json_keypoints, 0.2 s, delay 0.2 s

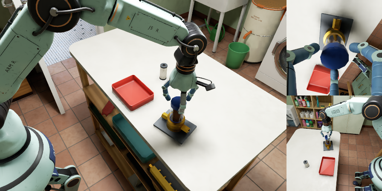R 529 -202 150, -1 0 -100, -100 6 1, 66, tips 0 -40 146, 35 20 146, -36 21 147. Camera 137 -587 720, 37 60 -71, 85 -53 -1
{"arm": {"points": [530.0, -202.8, 269.6, 571.4, -205.0, 149.2, 486.0, -199.9, 150.1], "thumb": [0.0, -40.2, 146.3], "index": [35.4, 20.4, 146.4], "middle": [-35.8, 20.8, 146.6]}}

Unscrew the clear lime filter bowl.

{"arm": {"points": [529.8, -202.7, 265.6, 565.0, -204.6, 145.3, 492.5, -200.3, 146.0], "thumb": [0.0, -33.9, 146.3], "index": [29.2, 17.2, 146.4], "middle": [-28.5, 17.0, 146.7]}}
